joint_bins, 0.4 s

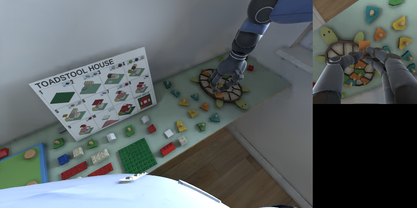R joints 114 40 -116 121 -72 11 67, 644 -190 96, -1 1 -100, -20 98 1, 4, tips 0 -16 176, 15 11 178, -15 10 177. Torso joints 606. Base. Camera 127 11 611, 56 13 -82, 22 -97 0

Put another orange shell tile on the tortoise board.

126 140 120 113 128 124 120 0 128 129 127 128 128 128 128 128 128 129 128 128 128
